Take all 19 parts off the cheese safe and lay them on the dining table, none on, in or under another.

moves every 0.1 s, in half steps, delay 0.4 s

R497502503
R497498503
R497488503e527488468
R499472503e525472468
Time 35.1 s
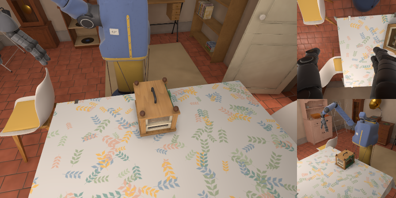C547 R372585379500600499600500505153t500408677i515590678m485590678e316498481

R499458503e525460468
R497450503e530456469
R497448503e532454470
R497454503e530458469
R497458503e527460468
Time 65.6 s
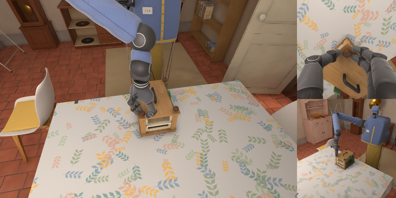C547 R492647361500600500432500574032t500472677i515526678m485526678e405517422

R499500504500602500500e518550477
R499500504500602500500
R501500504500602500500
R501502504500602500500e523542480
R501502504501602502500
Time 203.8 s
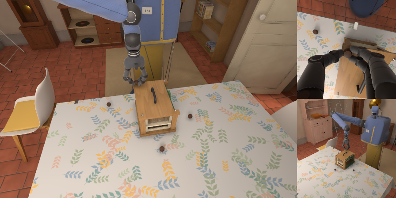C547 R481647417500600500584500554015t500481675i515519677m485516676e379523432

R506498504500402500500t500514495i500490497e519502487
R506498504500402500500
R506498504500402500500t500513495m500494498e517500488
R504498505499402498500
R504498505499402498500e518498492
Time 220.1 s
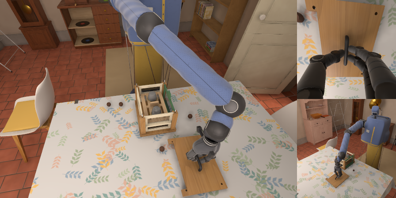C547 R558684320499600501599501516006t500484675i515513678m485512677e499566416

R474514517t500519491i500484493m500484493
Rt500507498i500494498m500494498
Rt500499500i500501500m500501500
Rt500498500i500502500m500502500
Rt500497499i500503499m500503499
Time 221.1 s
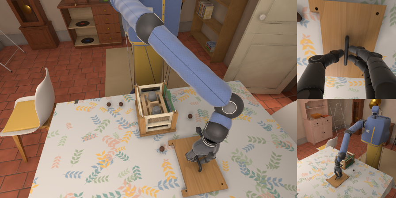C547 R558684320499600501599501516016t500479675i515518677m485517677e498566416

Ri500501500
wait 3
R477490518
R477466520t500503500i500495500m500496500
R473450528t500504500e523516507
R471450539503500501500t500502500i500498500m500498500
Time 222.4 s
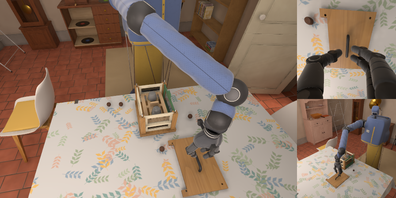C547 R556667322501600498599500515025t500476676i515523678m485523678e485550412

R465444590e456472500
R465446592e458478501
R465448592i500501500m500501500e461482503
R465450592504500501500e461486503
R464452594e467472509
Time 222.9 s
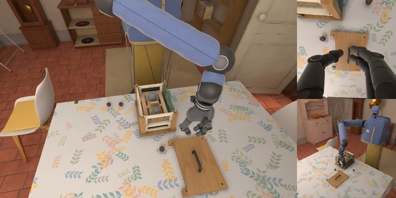C547 R548652344500600498599500516020t500478676i515520678m485521678e459532411

R465454596e475458515
R465458598e473466513
R466462600e469484508
R465470598e468496504
R467476596e470500504
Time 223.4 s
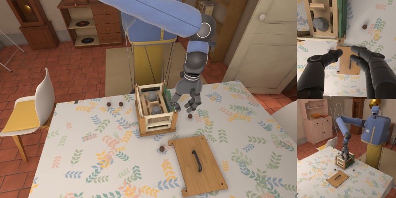C547 R537638371500600498599500516022t500477677i515521678m485521678e440518415

R473496578
R484512558
R495524529
R501528510
R502522506
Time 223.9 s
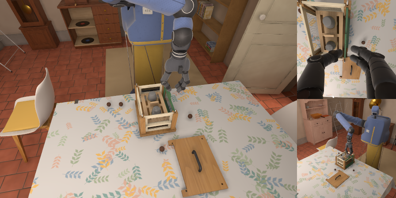C547 R528633394500600499599500516022t500477677i515521678m485522678e426511420

R502510506
R501502504
hold
hold
hold
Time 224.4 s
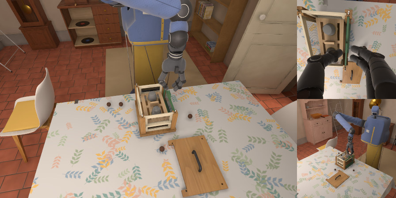C547 R528637396500600500599500516022t500477677i515521678m485522678e425515418

hold
hold
R501502504
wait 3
R503514503
R504532505t500504500i500495500m500496500
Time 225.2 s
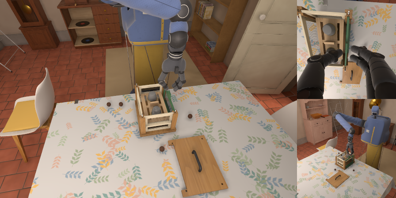C547 R528638396500600500599500516022t500477677i515521678m485522678e425515418

R502544506t500505500i500494500m500495500e523542480
R501548504t500505500i500494500m500495500e521542480
R501542504t500505500i500494500m500495500
R501530504t500505500i500494500m500495500
R501514504t500505500i500494500m500495500
Rt500501500i500499499m500495500
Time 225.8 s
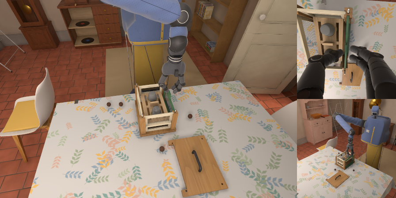C547 R528646396500600500599500516013t500482677i515516679m485517678e426519416

Rt500502499i500497498m500499499
R501502504t500512494i500489495m500492496
Rt500523489i500482493m500485493
Rt500529484i500477489m500479490
Rt500528485
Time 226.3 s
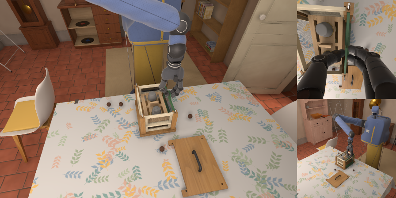C547 R528649396500600500599500516006t500485677i515512678m485512679e427522415

Rt500527485
R501490504
R501476502
R501452502
R501426504e509472509
R501404504e509458516
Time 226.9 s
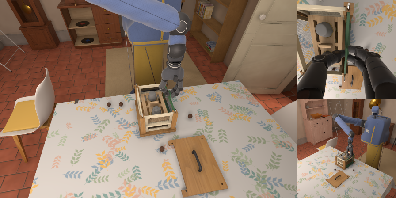C547 R528649397500600500599500516002t500487676i515511678m485512677e427521415

R503394503e510456518
R503394503e512458517
R503394501e514460516
R503406501e520452521
R501424502e530444526
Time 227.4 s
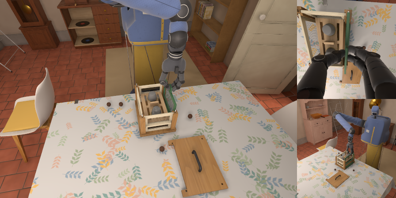C547 R528632397500600500599500516002t500487676i515511678m485512677e424509421

R501448504e529460518
R503476503
hold
hold
hold
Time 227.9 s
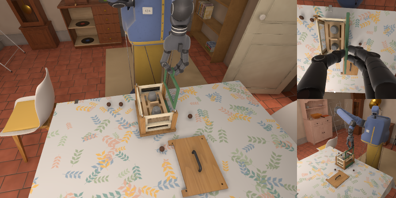C547 R528606397500600500599500517002t500487676i515511678m485512678e423492430

hold
hold
R500498506
hold
R502500506
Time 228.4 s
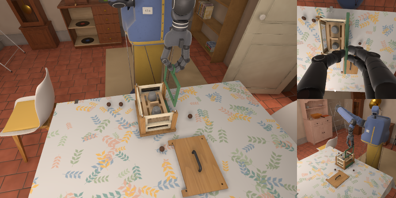C547 R528606396500600500599500516002t500487676i515511678m485512678e424492430

hold
hold
R521502506
R544508506501500497500
R570522508500500494500
R587536509501500489500e565552461
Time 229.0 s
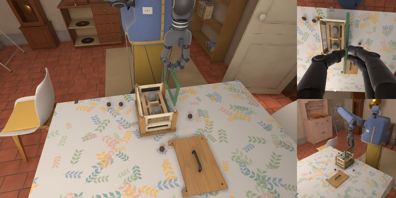C547 R528606397500600500599500517002t500487676i515511678m485512678e424492430

R592546509503500482500e553564457
R594550511503500478500e537578454
R592552509504500473500e526590451
R592556511503500472500e522596453
R590556510503500472500e521598455
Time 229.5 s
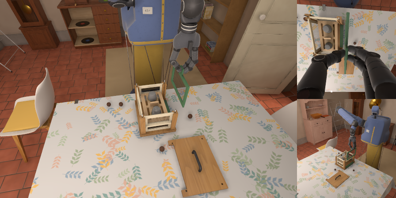C547 R544611398505600501598495517002t500487676i515511678m485512678e434498425

R590558512503500472500e524602458
R592560511505500471500e525606460
R590560510505500471500e523608463
R587562509503502472500e527612466
R587564509503502472500e523618469
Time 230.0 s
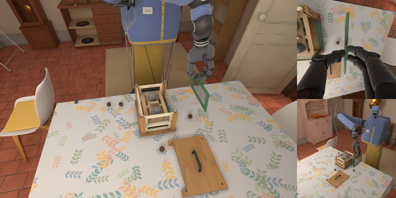C547 R571627400529596505594471516002t500487676i515511678m485512678e439517416

R587568509503500472500e527624472
R583568510503500472500e528618478
R579572509503500476500
R570572508501500483500
R553566508501500489500
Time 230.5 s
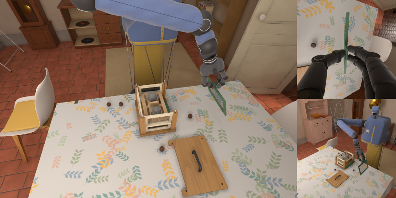C547 R593641401548587509586451514002t500488676i515511678m485512678e445540409

R530556507500502494500
R512542504
R501530502t500520490i500483492m500484492e515540499
R496520501t500507497i500494498m500494498e510528499
R492514503t500499500i500501500m500501500e508522499
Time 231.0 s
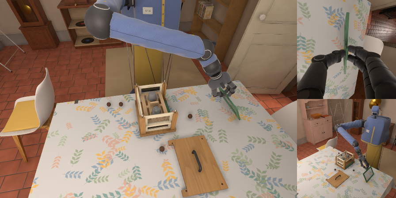C547 R611659402560580511578439513002t500488676i515511678m485512678e453559406

R490518501t500499499i500502500m500502500
R485526499t500501499i500501500m500501500
R480538498t500500499i500501500m500501500
R476544497t500495500i500507500m500506500
R474556498t500485500i500517500m500516500e496548501
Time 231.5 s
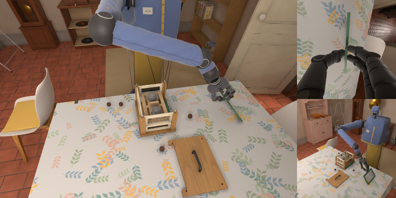C547 R610666403561579510578438513006t500485676i515513678m485513678e453563406

R474562498t500485500m500514500e498554501
R478562499t500491500i500508500m500508500e501556502
R482560502t500498500i500501500e507554502
R485532499
R482522502t500501500
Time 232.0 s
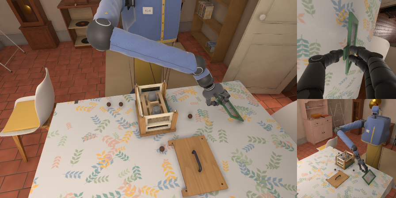C547 R605678401561579510578438513032t500472676i515527678m485526678e449570406

R482508502
R483502499
R483500499
R483500499t500501500
R478500499
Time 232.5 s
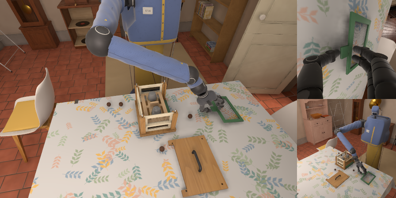C547 R600687401561579510578438513036t500470676i515528678m485528678e445576406

R474500498
R480502498
hold
hold
hold
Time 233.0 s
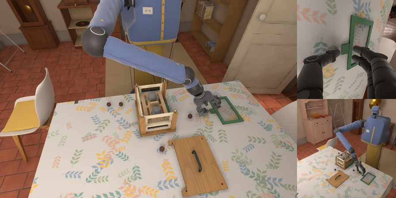C547 R595687400561579510578438513035t500471676i515528678m485528678e440575406

R501500504
hold
R501500502
R500500500
hold
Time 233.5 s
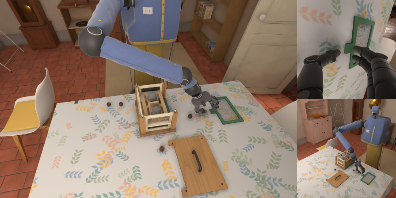C547 R594687400561579510578438513035t500471676i515528678m485528678e439575406

hold
hold
R497476503e510496499
R490450501t500503500i500496500m500497500e502478499
R466436499499500503500t500504500i500495500m500496500e479468501
R437434496499500504500t500504500i500495500m500496500
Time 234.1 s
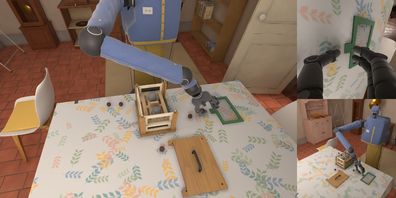C547 R594687400561579510578439513035t500471676i515528678m485528678e439575406

R412446496499500511500t500501500i500499500m500499500e451456506
R402440491499498517500t500506498i500495498m500495499e460434507
R398448492497498522500t500502500i500499500m500498500e467434509
R398452492497500524500t500506499i500495499m500496499e472434511
R396454492498500526500t500499502i500501501m500500501e481434513
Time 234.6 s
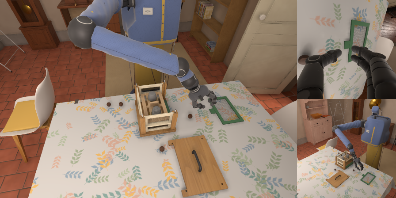C547 R579670398557582509581442513026t500475676i515523678m485524678e428562407

R396454492496500527500t500505499i500496499m500496499e484436514
R394458493496500527500t500498501i500502501m500501501e484444514
R394458493498498526500e486446515
R394458491498498526500e491448516
R394462491496500527500i500501500e492454515
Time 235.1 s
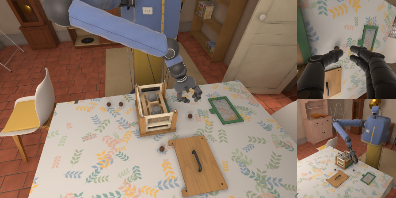C547 R554659396541591506590458515019t500479676i515520678m485521678e416541412

R394462491496500527500t500499500e497454516
R394464493496500527500e499456515
R392466494498500526500e501460515
R392468492498500526500e500466513
R392470492497500522500e492472515
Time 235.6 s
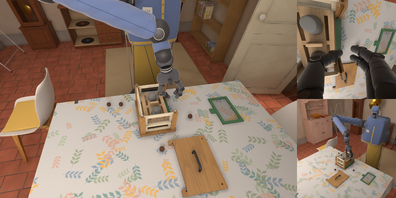C547 R522648393520598502597480516022t500477677i515521678m485522678e406524419

R394474493497500518500
R410484494500500513500
R427496495501500508500
R459512497
R487522500
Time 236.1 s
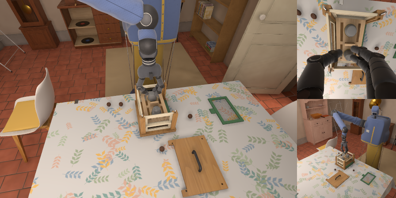C547 R496640391504600500599496516022t500477677i515521678m485522678e395512428

R501520504e532518477
R503510503
hold
hold
R501500504
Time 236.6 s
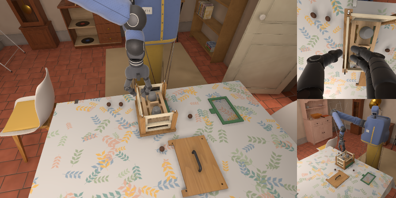C547 R486643390501600500599499516022t500477677i515521678m485522678e390513430

hold
hold
hold
R503500503
hold
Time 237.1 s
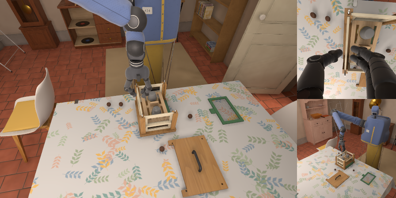C547 R486643390500600500599500516022t500477677i515521678m485522678e390513430

R503500503
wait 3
R503518501
R502538499t500504500i500496500m500495500
R502552499t500505500i500495500
R503554501t500505500i500495500m500494500
R501548504t500505500i500495500m500494500e528542472
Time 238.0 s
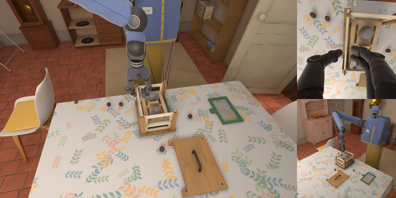C547 R486644389500600500599500516022t500477677i515521678m485522678e391514429

R501536504t500505500i500495500m500495500
R501518504t500505500i500495500m500494500
Rt500501500i500495500m500498500
Rt500505498i500497498m500496498
Rt500515493i500489495m500488494
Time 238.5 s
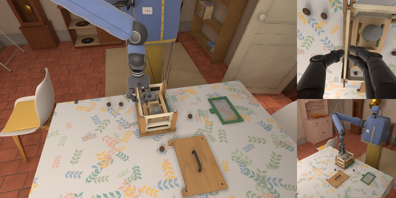C547 R486657389500600500599500516007t500484677i515514678m485514678e393521426

Rt500525487i500482491m500481491
Rt500528485i500480490m500478490
hold
Rt500526486
R503490501i500480491
R503476501
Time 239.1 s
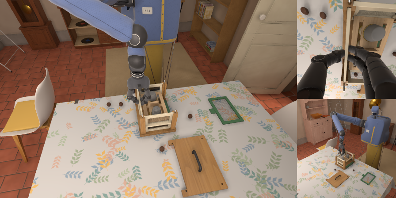C547 R486658389501600500599499516002t500487676i515511677m485511678e392522425

R503450503
R501424504e518470504
R501404504e518458511
R503396503e516458511
R503392503e519458513
R503394501
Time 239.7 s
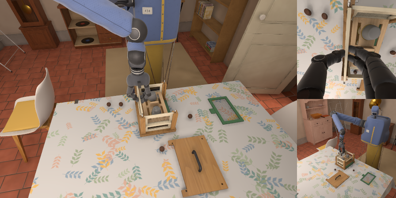C547 R486645389501600500599499516002t500487676i515511677m485511678e391516428

R501406504
R503422503
R503450503
R503476501
hold
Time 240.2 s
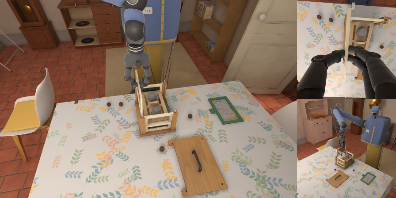C547 R486621389501600499599499517002t500487676i515511677m485511678e388502437

hold
hold
hold
R485500492500502500500e518512484
R466504480500506500500e502518487
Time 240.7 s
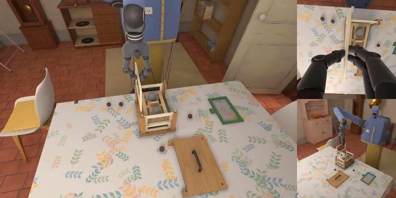C547 R486614389500600500599500516002t500487676i515511677m485511678e388499439

R442516466501512496500e480536490
R426530455501522491500e458552493
R416538450499534485500
R414540451498546482500
R414542451496552480500
R415544453495554478500e426582518
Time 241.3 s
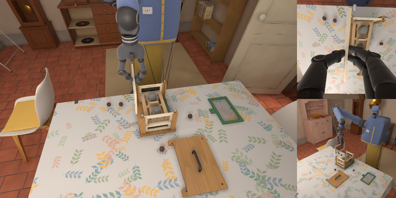C547 R475617382504600501600496507002t500487676i515511677m485511678e379503442

R418546451491554478500e430580523
R419546453489554479500e435580526
R417548454487554479500e443580525
R419548453485554482500e449576525
R419550453482554483500e456572525
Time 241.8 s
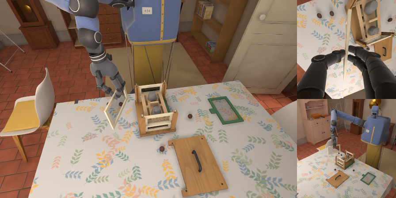C547 R453629367521597492591478464002t500487676i515511677m485511678e354522452

R422550456480554485500e463568523
R424552456478556486500e472562518
R424554456478556486500e484556508
R427556457478552491500e490548501
R427560457477550493500e502544487
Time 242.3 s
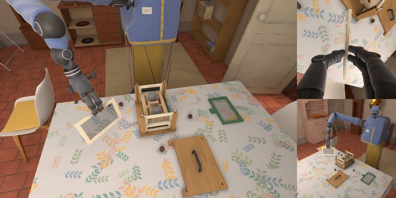C547 R432640355527592471562460433002t500487676i515511677m485511678e335541466

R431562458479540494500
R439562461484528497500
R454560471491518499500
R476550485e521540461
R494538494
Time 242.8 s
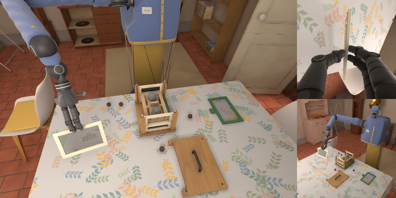C547 R412656342515582445522443421002t500487676i515512678m485511678e328553473

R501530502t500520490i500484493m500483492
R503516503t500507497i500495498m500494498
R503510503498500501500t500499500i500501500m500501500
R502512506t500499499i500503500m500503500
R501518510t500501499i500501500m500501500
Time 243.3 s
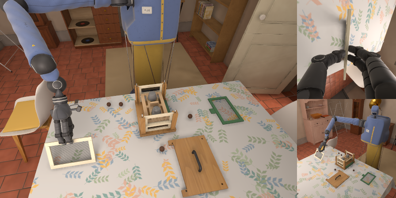C547 R402670336510579440513439422002t500487676i515511677m485511678e328560472

R499526517t500500499i500501500m500501500
R498534520t500495500i500506500m500508500
R497544522t500485500i500516500m500517500
R499550522t500485500m500515500
R498546520t500492500i500508500m500508500e524514465
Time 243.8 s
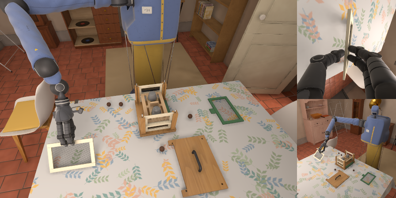C547 R402673337510579439513438422007t500484676i515514678m485513678e327562473

R499538517m500501500
R499520515
R497510518
R497500518t500502500
R497500518
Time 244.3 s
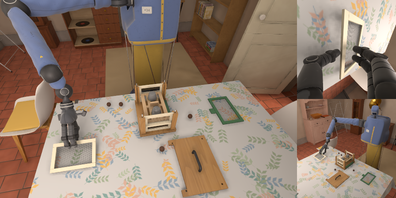C547 R402686342510579439513438422037t500469676i515528678m485528678e327566473

R499500517
R500500519
R497498524
R497498528
R496500520
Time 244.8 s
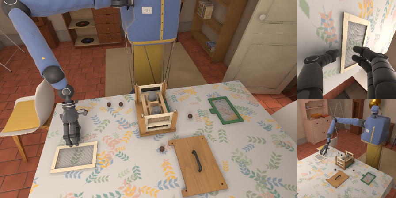C547 R401687345510579439513438422034t500471676i515528678m485528678e326567476

R499500509
hold
hold
hold
hold
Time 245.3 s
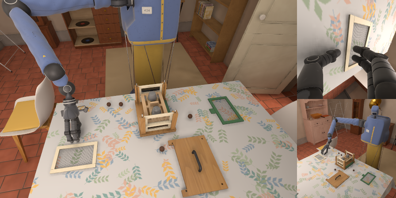C547 R400687350510579439513438422034t500471676i515528678m485528678e323567479

R499498503
hold
hold
hold
R501476504
R508452506t500495500i500504500m500505500e515486474
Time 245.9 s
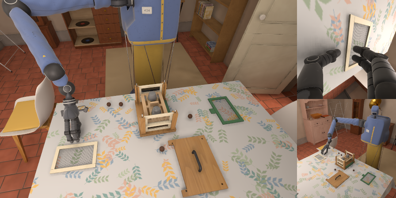C547 R400687350510579439513438422034t500471676i515528678m485528678e323567480

R529438518502496499500t500486500i500513500m500513500e515478470
R554440530504490501500
R575446542509480503500
R586454549514470504500i500503500
R592456549517458507500e538470437
